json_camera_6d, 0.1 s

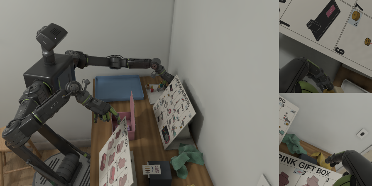R -153 132 1249, 18 84 51, 96 -4 -27, 96, tips 15 -12 123, 23 106 124, 6 106 125, -10 40 66, -21 39 60. L 209 -24 1908, 4 73 69, -92 -23 30, 7, tips 16 -32 124, 23 -53 125, 6 -56 126, -10 -40 60, -21 -41 54. Base. Camera 1142, 3 -83 -56
{"right": {"position": [-0.153, 0.132, 1.249], "rotation": [0.207, -0.541, 0.815, 0.962, -0.041, -0.270], "gripper": 0.096, "thumb": [0.015, -0.012, 0.123], "index": [0.023, 0.106, 0.124], "middle": [0.006, 0.106, 0.125], "ring": [-0.010, 0.040, 0.066], "little": [-0.021, 0.039, 0.060]}, "left": {"position": [0.209, -0.024, 1.908], "rotation": [-0.382, 0.647, -0.660, -0.923, -0.235, 0.304], "gripper": 0.007, "thumb": [0.016, -0.032, 0.124], "index": [0.023, -0.053, 0.125], "middle": [0.006, -0.056, 0.126], "ring": [-0.010, -0.040, 0.060], "little": [-0.021, -0.041, 0.054]}, "base": [0.000, 0.000, 0.000]}

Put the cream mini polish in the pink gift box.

{"right": {"position": [-0.153, 0.132, 1.250], "rotation": [0.207, -0.540, 0.816, 0.962, -0.041, -0.271], "gripper": 0.096, "thumb": [0.015, -0.012, 0.123], "index": [0.023, 0.106, 0.124], "middle": [0.005, 0.106, 0.125], "ring": [-0.010, 0.040, 0.066], "little": [-0.021, 0.039, 0.060]}, "left": {"position": [0.204, -0.039, 1.904], "rotation": [-0.382, 0.645, -0.662, -0.923, -0.237, 0.302], "gripper": 0.000, "thumb": [0.016, -0.040, 0.122], "index": [0.023, -0.052, 0.124], "middle": [0.006, -0.050, 0.123], "ring": [-0.010, -0.041, 0.057], "little": [-0.021, -0.040, 0.052]}, "base": [0.000, 0.000, 0.000]}
